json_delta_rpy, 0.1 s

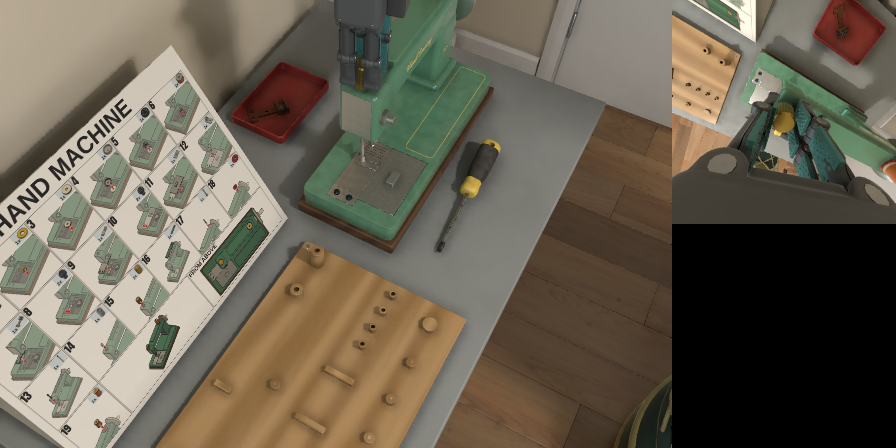R 894 -39 233, -1 0 -100, -1 -100 0, 24. Base. Camera 727 605 840, 17 -54 -82, -96 -29 -1

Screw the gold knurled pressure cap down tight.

{"arm": {"rotation": {"roll": 0.0, "pitch": 0.2, "yaw": -7.6}, "grip": 0.17}}
